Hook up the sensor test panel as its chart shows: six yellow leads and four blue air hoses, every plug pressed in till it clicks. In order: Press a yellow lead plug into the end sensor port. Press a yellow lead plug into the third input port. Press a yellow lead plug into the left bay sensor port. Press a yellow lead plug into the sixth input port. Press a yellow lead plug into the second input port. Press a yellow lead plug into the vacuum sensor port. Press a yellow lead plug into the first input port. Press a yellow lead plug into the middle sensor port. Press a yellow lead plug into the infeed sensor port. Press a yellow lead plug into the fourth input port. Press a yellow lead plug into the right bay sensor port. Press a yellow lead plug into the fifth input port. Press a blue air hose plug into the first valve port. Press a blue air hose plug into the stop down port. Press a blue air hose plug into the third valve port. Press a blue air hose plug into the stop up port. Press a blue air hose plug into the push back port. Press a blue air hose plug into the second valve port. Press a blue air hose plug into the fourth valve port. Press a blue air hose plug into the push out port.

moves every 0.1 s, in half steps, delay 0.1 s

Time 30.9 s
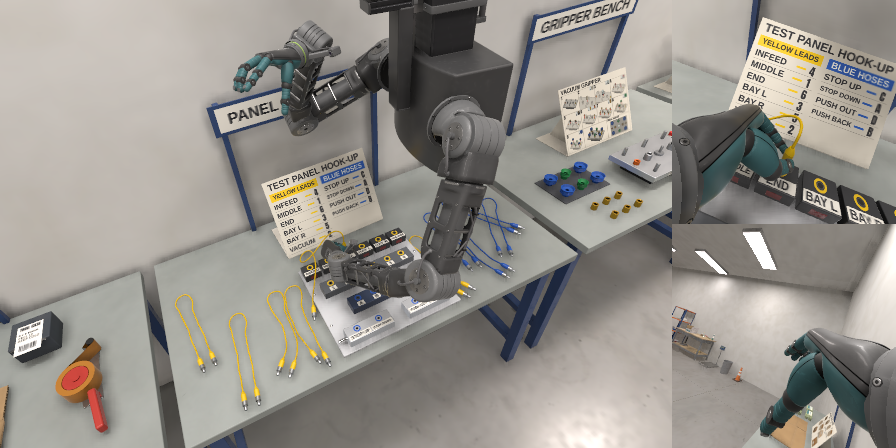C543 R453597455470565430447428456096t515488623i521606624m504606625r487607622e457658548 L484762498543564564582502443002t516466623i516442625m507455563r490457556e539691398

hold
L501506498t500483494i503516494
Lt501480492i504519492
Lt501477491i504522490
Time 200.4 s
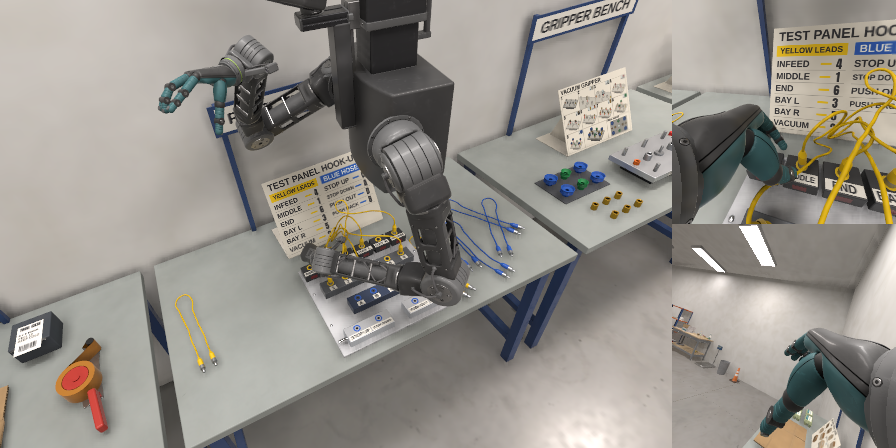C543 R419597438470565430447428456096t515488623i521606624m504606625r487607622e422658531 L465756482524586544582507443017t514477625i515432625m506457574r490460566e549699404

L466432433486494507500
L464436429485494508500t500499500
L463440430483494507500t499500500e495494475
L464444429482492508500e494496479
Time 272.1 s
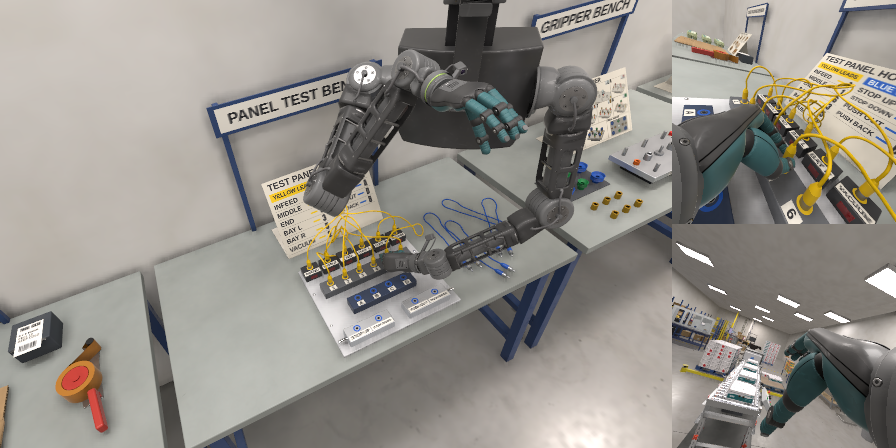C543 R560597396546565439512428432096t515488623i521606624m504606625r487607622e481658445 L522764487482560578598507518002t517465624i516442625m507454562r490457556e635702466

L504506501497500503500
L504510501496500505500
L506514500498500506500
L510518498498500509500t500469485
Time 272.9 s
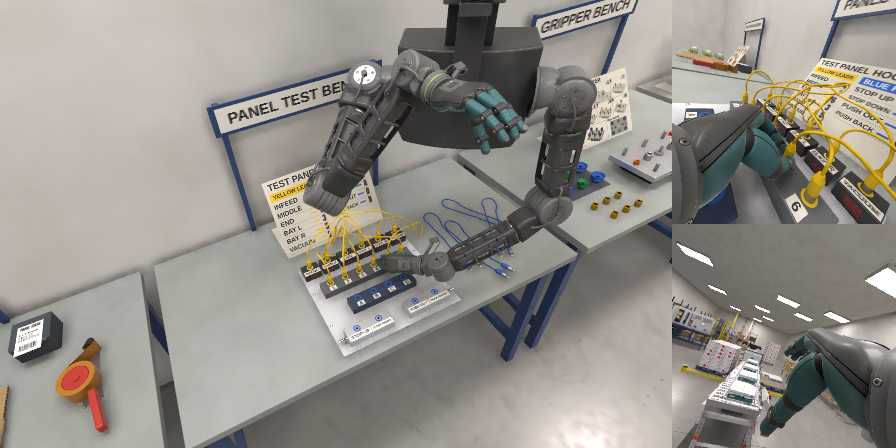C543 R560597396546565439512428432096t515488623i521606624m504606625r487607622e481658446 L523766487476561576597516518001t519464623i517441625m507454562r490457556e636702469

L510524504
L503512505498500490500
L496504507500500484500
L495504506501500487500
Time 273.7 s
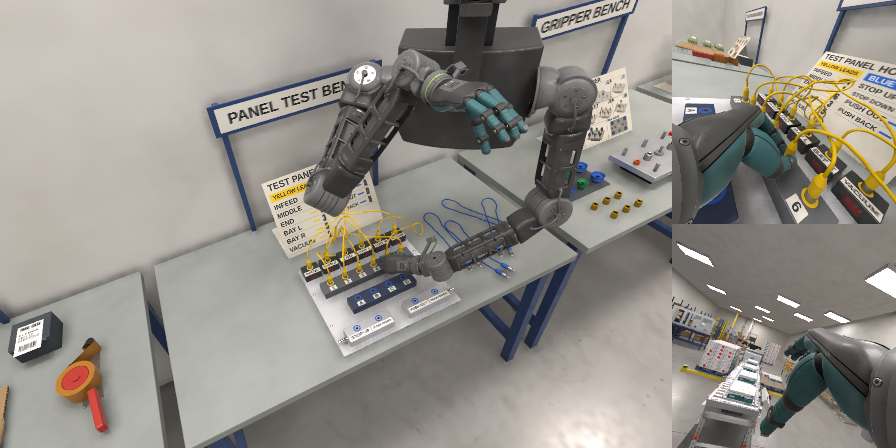C543 R560597396546565439511428432096t515488623i521606624m504606625r487607622e481658445 L523767487480562576598510518000t522463623i516441625m507454562r490457556e635702467

hold
hold
L500500500
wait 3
Lt500471486i506530485
L499502502t500485494i503515494
L499504504t500501500i501500500
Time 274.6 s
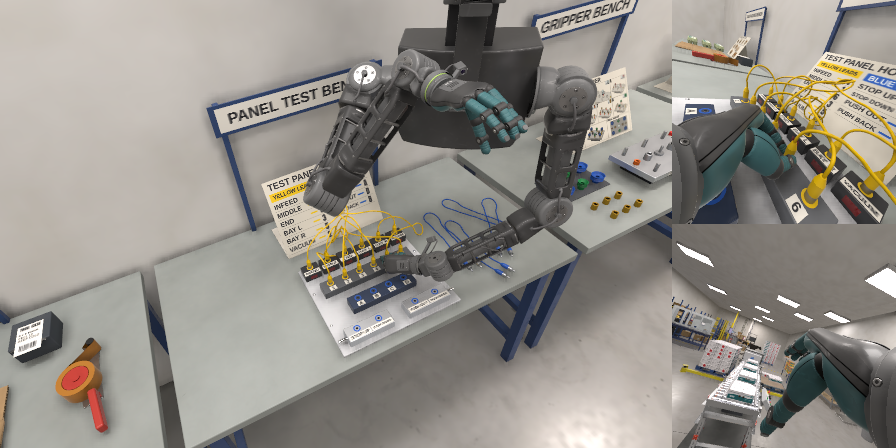C543 R560597396546565439511428432096t515488623i521606624m504606625r487607622e481658445 L523767487480562576598510518001t521463623i516440625m507454562r490457556e635702467

L499506504t500502500i500498500
L499504504501500498500t499504500i499496500
Lt497507501i499494500m500500502r500501503
Lt495508501i499494500m500502507r500502506
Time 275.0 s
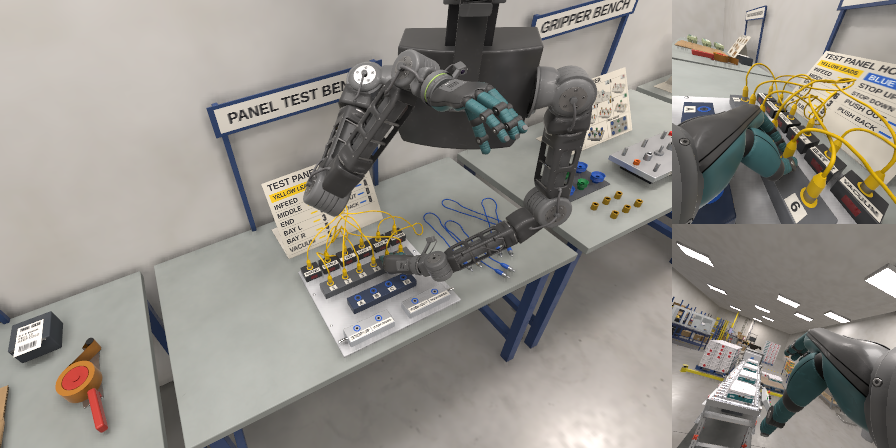C543 R560597396546565439512428432096t515488623i521606624m504606625r487607622e481658445 L523767487480561577598509518006t521466623i516437625m507454562r490457556e635702468

Li499497500m500501506r500503507
Lt497503500m499501508r500502506
L502490489t498501500m499501504r500501504
L506476468m500501504
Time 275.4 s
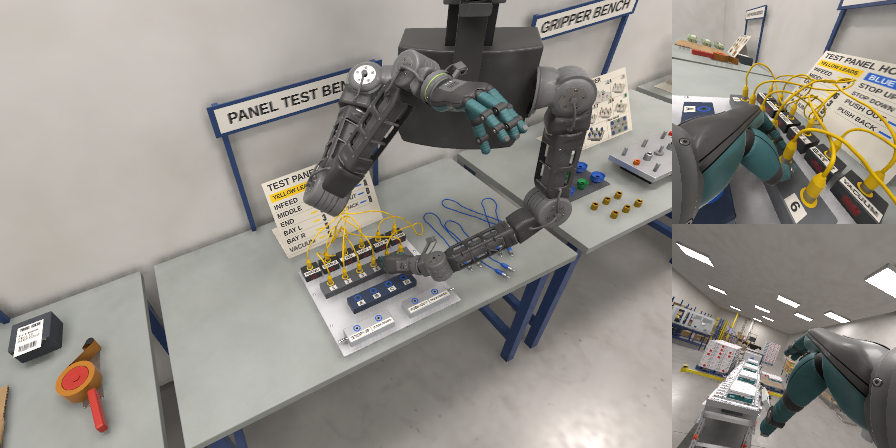C543 R560597396546565439512428432096t515488623i521606624m504606625r487607622e481658445 L523767487481561577598509518014t516473624i515432625m506456571r490460564e634702467

L515456455493498499500m500500502
L524438454484498497500m500500502r500500501
L533430468477496493500m500499502
L536430483470494492500
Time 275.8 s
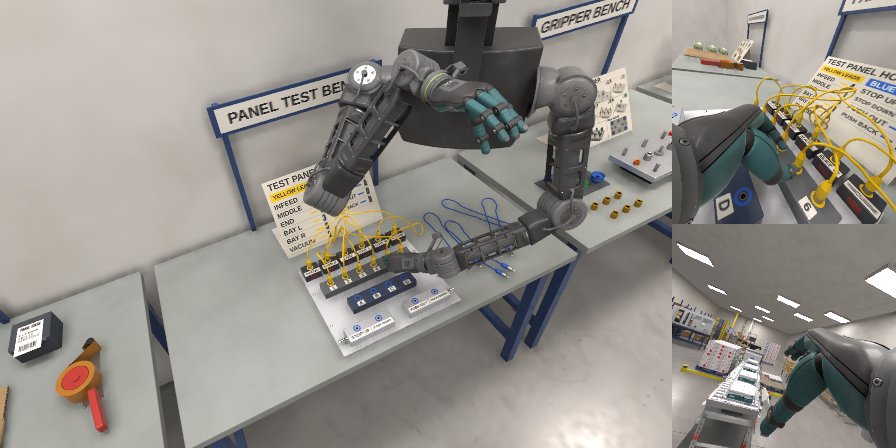C543 R560597396546565439511428432096t515488623i521606624m504606625r487607622e481658445 L527757478481568571598509518014t515474624i515432625m506457573r490460566e642700462

L537432500465494491500
L536436507464494490500
L535442509464492490500
L536450507463492491500
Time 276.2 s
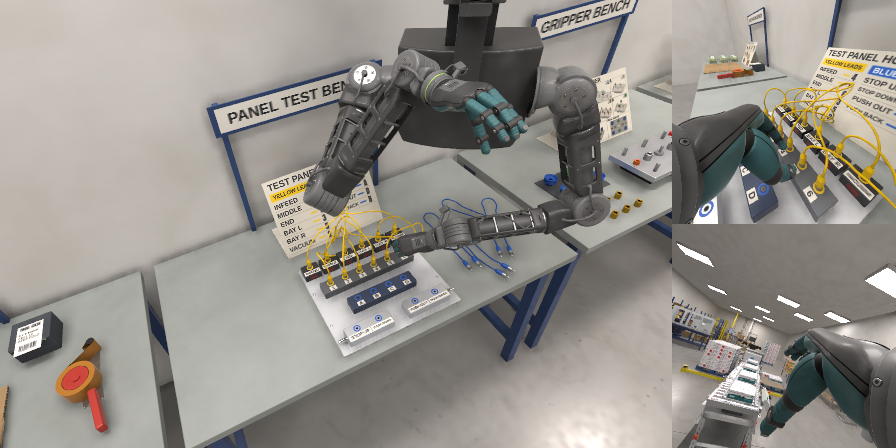C543 R560597396546565439512428432096t515488623i521606624m504606625r487607622e481658445 L536742477483587547597507522014t515474624i515432625m507456574r490460566e657697463

L540462511463494491500
L545474513464494490500
L548488512464494487500
L549502511464494487500
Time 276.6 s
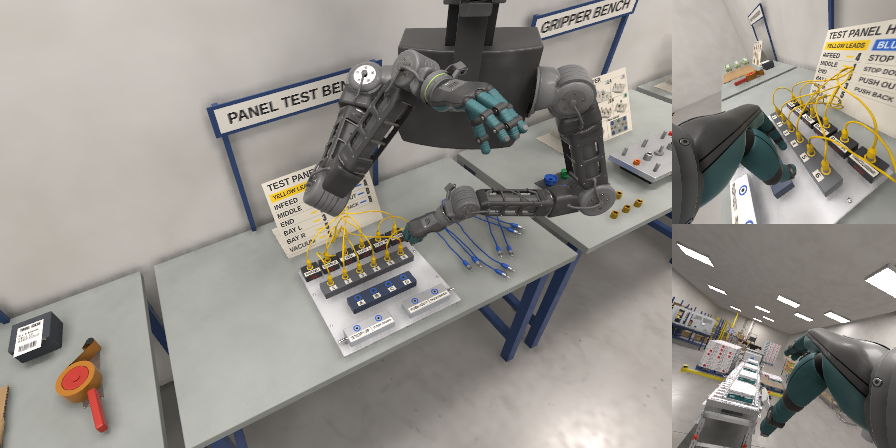C543 R560597396546565439512428432096t515488623i521606624m504606625r487607622e481658445 L544736479487596525597506525014t515474624i515432625m507456574r490460566e663696470

L550514509462494488500
L549520511462494488500
L546524511464494487500
L543526511464494487500
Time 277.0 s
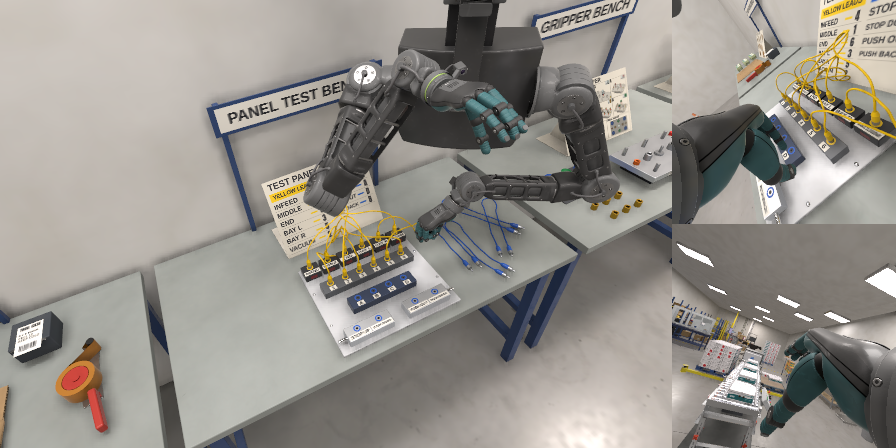C543 R560597396546565439512428432096t515488623i521606624m504606625r487607622e481658445 L555739480496600497596505528014t515474624i515432625m507456574r490460566e671693481

L545528510464494487500
L545528513464496487500
L545530513462496486500
L546532511462494486500
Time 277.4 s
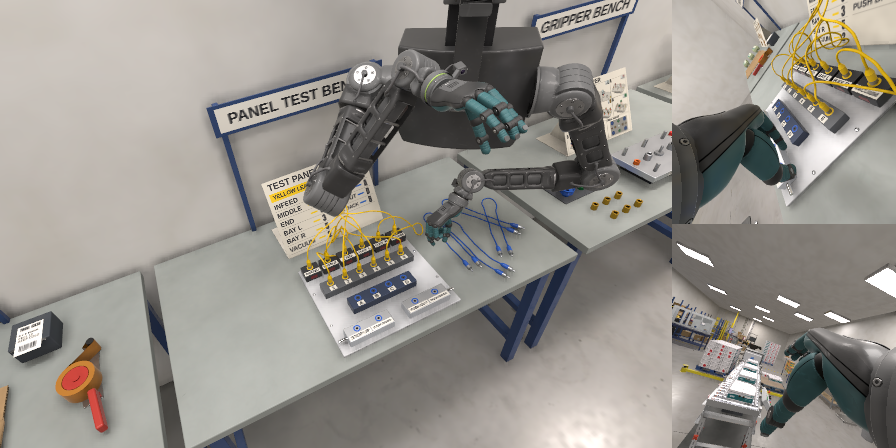C543 R560597396546565439512428432096t515488623i521606624m504606625r487607622e481658445 L565745481506596471595503531014t515474624i515432625m507456574r490460566e675689490

L546536511464494487500
L546540511465496485500
L546544511463496484500
L546546511463496484500
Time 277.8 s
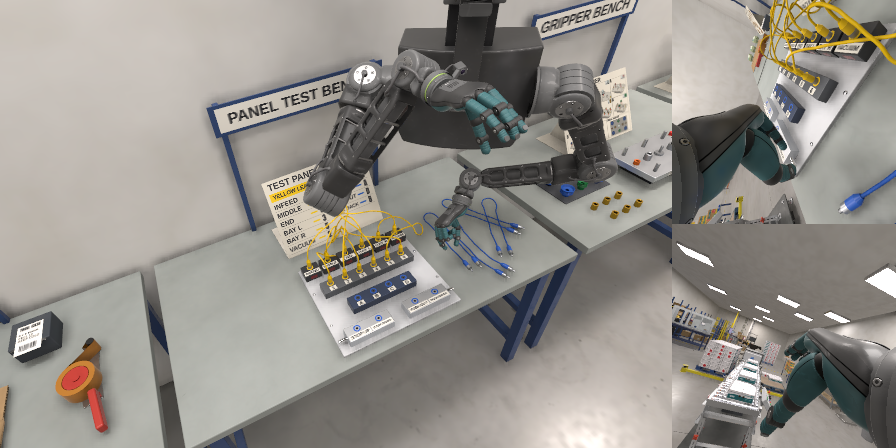C543 R560597396546565439512428432096t515488623i521606624m504606625r487607622e481658445 L576753483517583447594501533014t515474624i515432625m507456574r490460566e676687497

L549552511465496485500
L550558509465496485500
L546558508471496488500
L542552507481496491500
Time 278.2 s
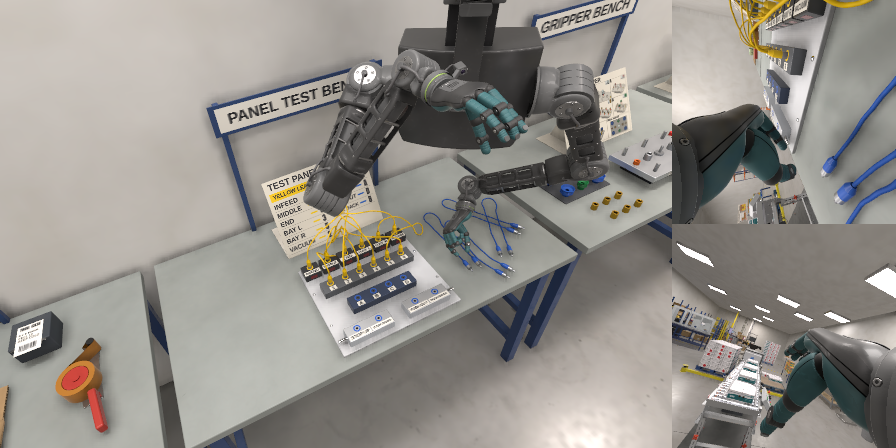C543 R560597396546565439512428432096t515488623i521606624m504606625r487607622e481658445 L587764484527564428593501536014t515474624i515432625m507456574r490460566e673688501

L530536502491498495500
L514520499
L503508500
hold
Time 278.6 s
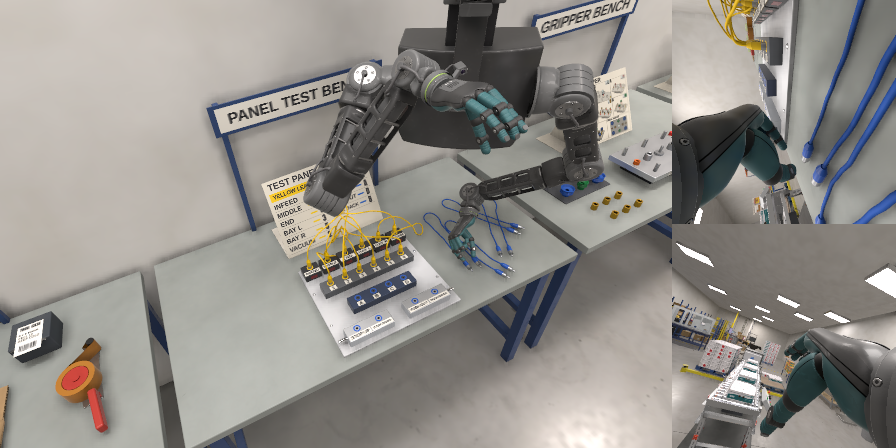C543 R560597396546565439512428432096t515488623i521606624m504606625r487607622e481658445 L592770485530559425593500537014t515474624i515432625m507456574r490460566e671690502

hold
hold
L497522500
L496542499
L494542498
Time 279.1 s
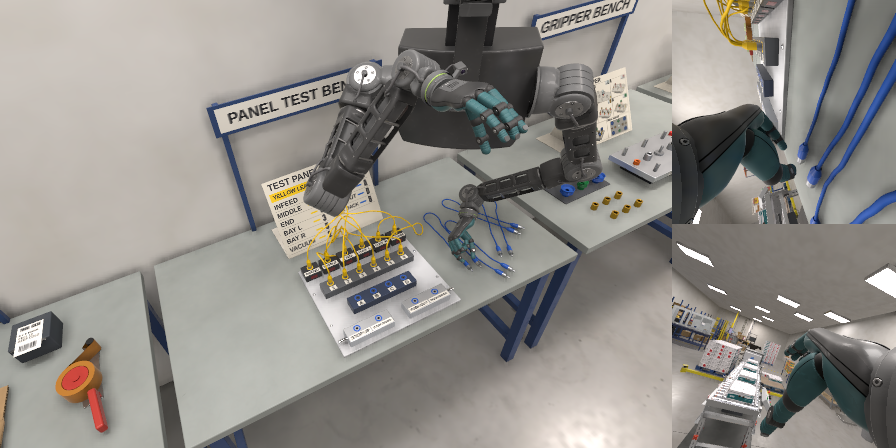C543 R560597396546565439512428432096t515488623i521606624m504606625r487607622e481658445 L591775485530559425593500537014t515474624i515432625m507456574r490460566e668691502

L497530497500502500500
L498516499
hold
hold
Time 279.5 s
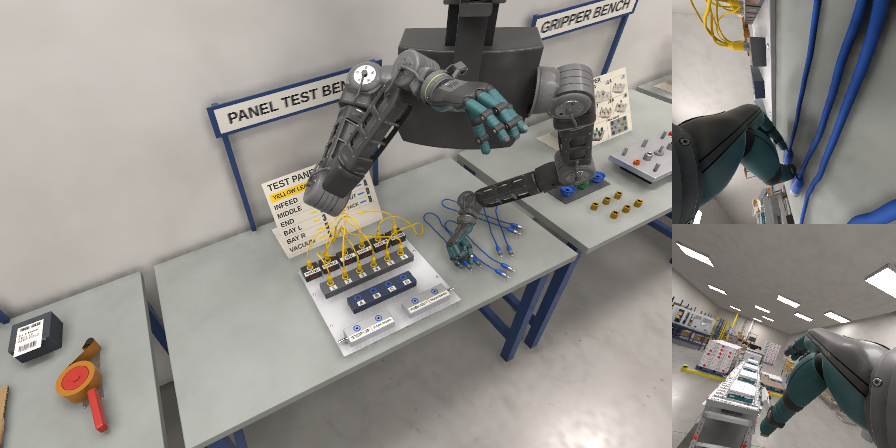C543 R560597396546565439512428432096t515488623i521606624m504606625r487607622e481658445 L591779484529559425593500536014t515474624i515432625m507456574r490460566e665692502

L500500500
Lt499497500i500504500
hold
L498502499t500497500i500504500
Lt500497500i500504500
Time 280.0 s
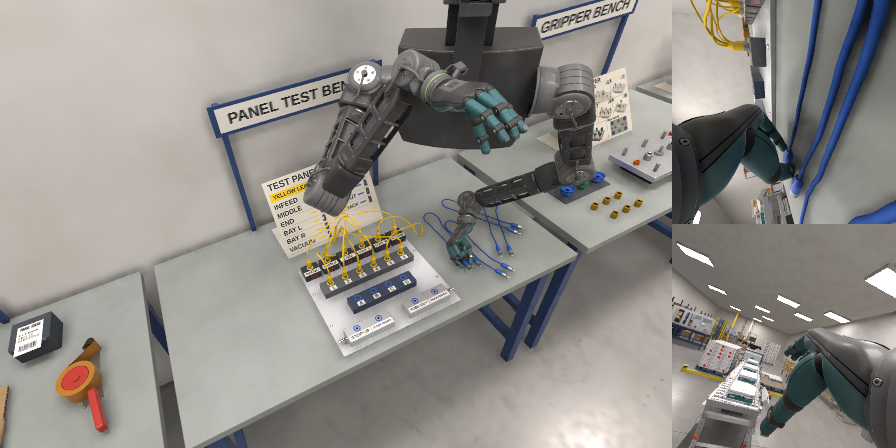C543 R560597396546565439512428432096t515488623i521606624m504606625r487607622e481658445 L591779484529559425593500536010t515471624i515435625m507456574r490460566e665692501

L500500500t500497500i500504500
Li500504500
Lt500497500i500505500
L500502500t500497500i500505500
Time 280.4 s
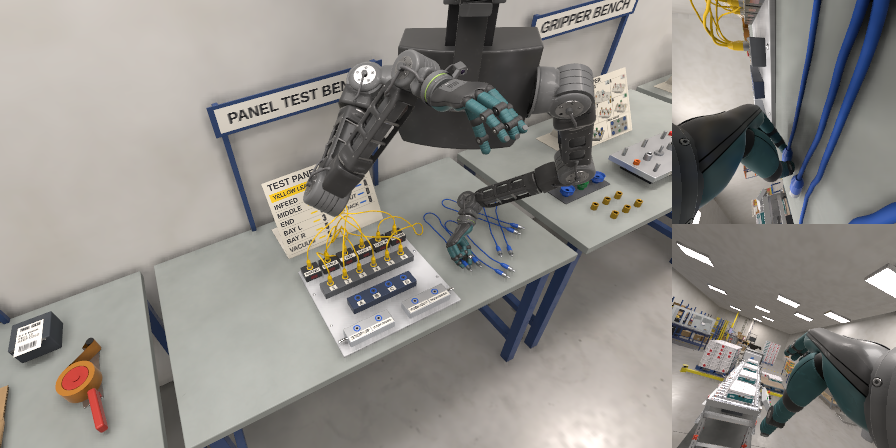C543 R560597396546565439512428432096t515488623i521606624m504606625r487607622e481658445 L591779484529559425593500536005t515468624i516440626m506456575r490460566e665692501

Lt500499501i500501500
Lt501496499i501505498m500500499r500500499
Lt502489497i502511496m500500497r500500497
Lt502484494i503517493
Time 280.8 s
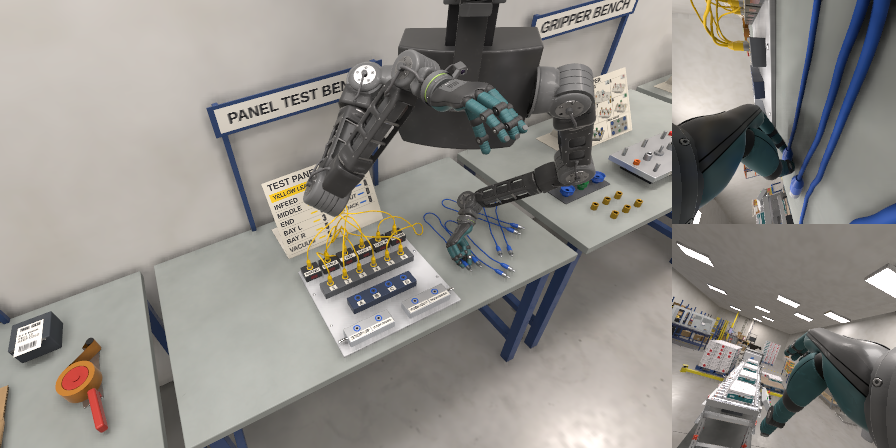C543 R560597396546565439512428432096t515488623i521606624m504606625r487607622e481658445 L591779484529559425593500536004t515467624i516441626m506456574r490460565e665692502

Lm500500497r500500497
L500500500t502482493i504520492m500500497r500500497
L500482500t502480493i504522491m500500497
L496460499m500500497r500500497e522492493
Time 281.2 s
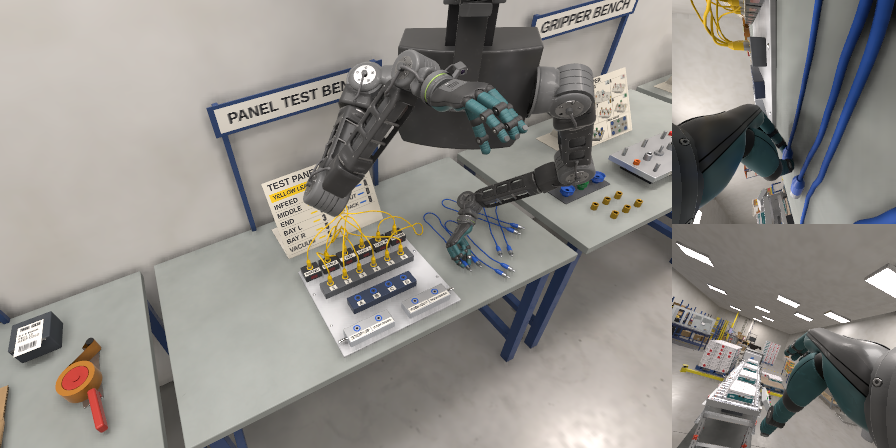C543 R560597396546565439512428432096t515488623i521606624m504606625r487607622e481658445 L590778484529559425593500536002t515466624i518442625m507456570r490460561e665692501

L482438493507500504500t503482494i501519492m500500497
L468424482516498506500t503489497i500512496m500500497r500499497
L450420478525498508500t503490497i499511496m500500497
L443426477526500510500t503487496i499513495m500500497r500499498
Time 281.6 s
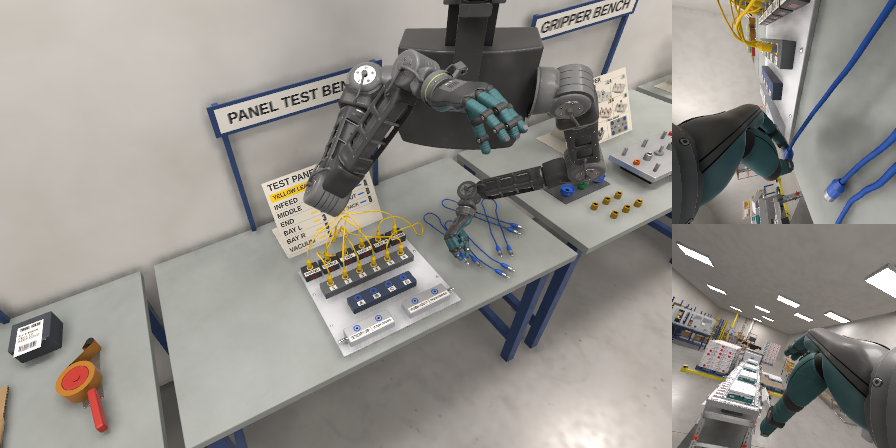C543 R560597396546565439511428432096t515488623i521606624m504606625r487607622e481658445 L586765482528566430593500537002t514466624i517442626m507456566r490459558e671690500

L462452483516500509500t503484495i502515494r500499499
L487482494t503482494i503518493m500499498r500499499
Lt503480493i503520492r500499499
Lt502487496i502513495r500499499
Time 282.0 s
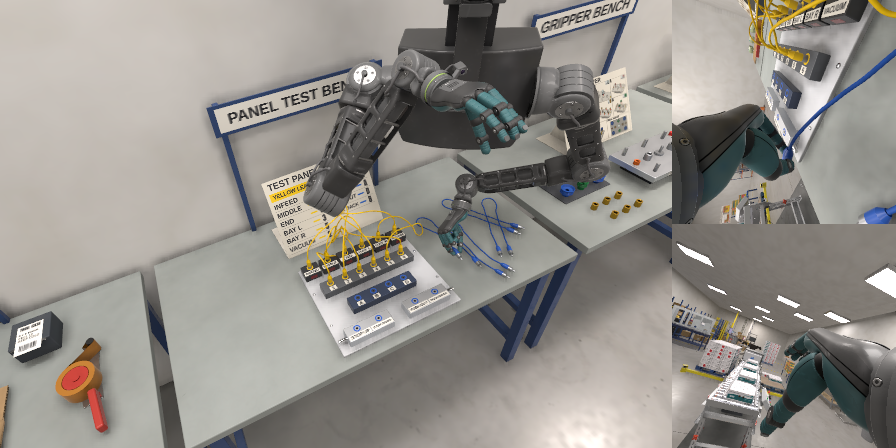C543 R560597396546565439511428432096t515488623i521606624m504606625r487607622e481658445 L579757480525574438593500537003t515466624i516443625m507455563r490458556e673689500

Lt502490497i502509497
hold
L498498499t502489497i502511496
L478480489512500505500t502486496i502515495
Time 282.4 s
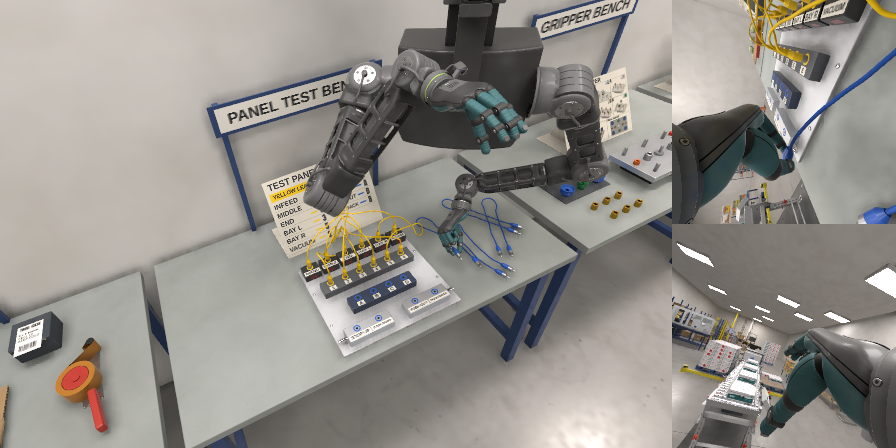C543 R560597396546565439512428432096t515488623i521606624m504606625r487607622e481658445 L579757480525574437593500537003t515467624i516442626m507455563r490457556e673689500

L452458479526498510500t502485495i502515494
L436450470532498512500e482512487
L431456469534498513500e473520482
L433464468534498513500
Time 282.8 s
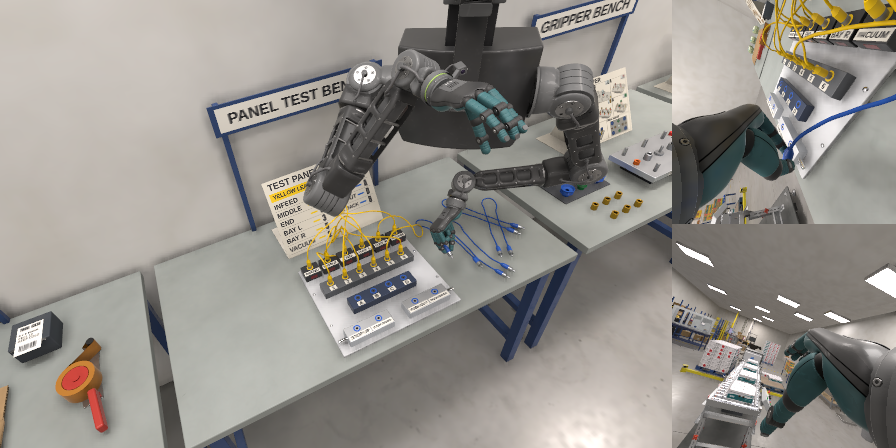C543 R560597396546565439511428432096t515488623i521606624m504606625r487607622e481658445 L568749476520586452592500538003t515467624i516443625m507455563r490457556e671690498

L436472470535498515500
L434478472534500516500
L433486471532500515500
L433492468534498513500
